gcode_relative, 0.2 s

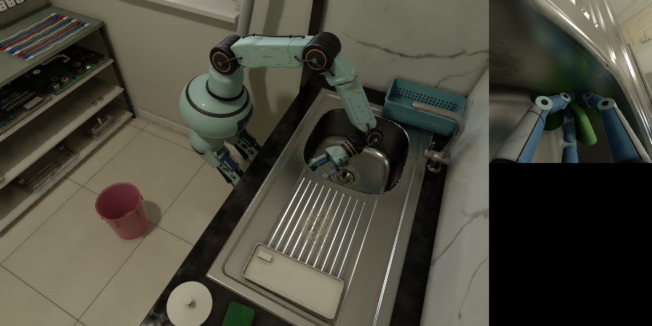R 411 -199 766, -56 -67 -48, -83 47 30, 5, tips 0 0 146, 2 16 146, -15 6 141. Base. Camera 543 -959 1714, -31 56 -77, 88 47 -1

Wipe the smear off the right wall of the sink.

G91 G1 X8.0 Y-5.1 Z4.3 A-0.8 B0.2 C7.8 S14.2
